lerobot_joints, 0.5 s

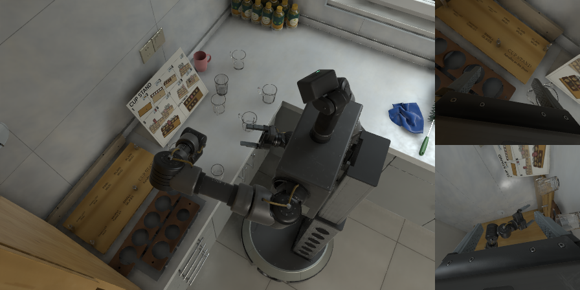R joints -27 19 -45 136 22 1 -93, 343 -84 196, 90 39 20, 12 21 -97, 110. L joints 104 14 -125 109 -74 -33 30, 596 206 163, 59 24 -77, 38 -92 0, 110. Torso joints 765. Base. Camera 54 621 1468, 26 -42 -87, -89 -46 -5
{"right_j1.pos": -26.8, "right_j2.pos": 19.0, "right_j3.pos": -44.6, "right_j4.pos": 135.9, "right_j5.pos": 22.2, "right_j6.pos": 0.9, "right_j7.pos": -92.9, "right_grip.pos": 100, "left_j1.pos": 104.2, "left_j2.pos": 13.7, "left_j3.pos": -125.2, "left_j4.pos": 109.5, "left_j5.pos": -74.3, "left_j6.pos": -32.6, "left_j7.pos": 29.8, "left_grip.pos": 100, "t1.pos": 765.4, "forward.pos": 0.0, "left.pos": 0.0, "turn_left.pos": 0.0}

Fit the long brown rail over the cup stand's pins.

{"right_j1.pos": -26.8, "right_j2.pos": 18.9, "right_j3.pos": -44.6, "right_j4.pos": 135.9, "right_j5.pos": 22.2, "right_j6.pos": 0.9, "right_j7.pos": -93.1, "right_grip.pos": 100, "left_j1.pos": 104.7, "left_j2.pos": 36.5, "left_j3.pos": -125.8, "left_j4.pos": 123.9, "left_j5.pos": -63.5, "left_j6.pos": -44.4, "left_j7.pos": 3.9, "left_grip.pos": 100, "t1.pos": 765.5, "forward.pos": 0.0, "left.pos": 0.0, "turn_left.pos": 0.0}
